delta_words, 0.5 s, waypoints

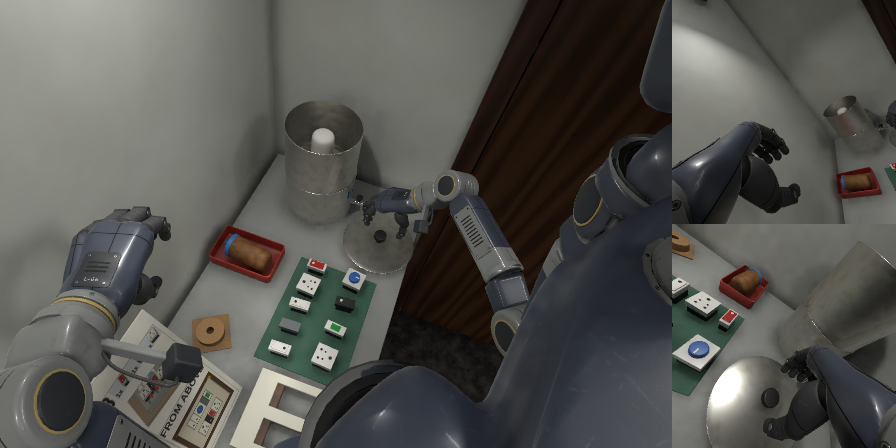R 195 833 594, 0 100 -1, -88 0 47, 69, tips 15 5 125, 21 89 126, 4 89 125, -13 89 122, -27 91 109. L -180 467 268, 0 87 50, 0 50 -87, 43, tips 15 -18 124, 21 -76 125, 4 -76 126, -12 -77 122, -27 -79 109. Base. Camera 1638, 7 81 58, 100 -9 0

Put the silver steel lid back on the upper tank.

R down 9 tipaway 0 close 10t500504500i500493500m500495500r500496500l500494501 L right 0 open 1t500500500i500501500m500500500r500500500l500500500 B500500500
